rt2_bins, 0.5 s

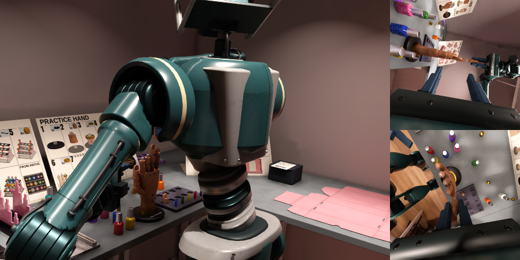R 358 -150 281, 0 0 -100, 98 -21 0, 16. L 291 43 182, 38 -93 0, 0 0 100, 56. Base. Camera -479 772 527, 58 -79 -18, -79 -60 7

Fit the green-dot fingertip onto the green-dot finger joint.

0 123 159 115 128 128 128 236 128 128 128 128 128 128 125 128 128 128
